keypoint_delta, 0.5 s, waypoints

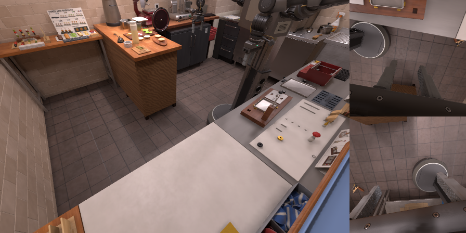R 211 393 1524, 0 100 0, 72 0 70, 110. L 445 397 864, 0 100 0, -84 0 -54, 42. Base. Camera 1580, 0 71 70, 100 0 0

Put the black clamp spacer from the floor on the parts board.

R500501500498500501498500502 L498500500501501500501501500 B536500500
